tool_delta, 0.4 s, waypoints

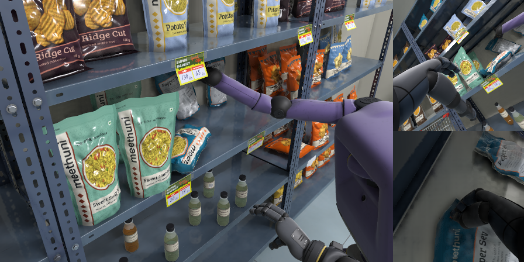R -82 359 1338, -95 -19 23, 19 20 96, 0, tips 21 43 103, 26 46 109, 7 46 109. L 165 574 577, -64 53 56, 42 85 -33, 83, tips 17 11 104, 26 -92 107, 7 -92 107. Camera 1547, 0 46 89, 100 1 0

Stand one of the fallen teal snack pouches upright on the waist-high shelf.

R499522485500500500500t499518490i500478487m500485491 L500500500500501501500
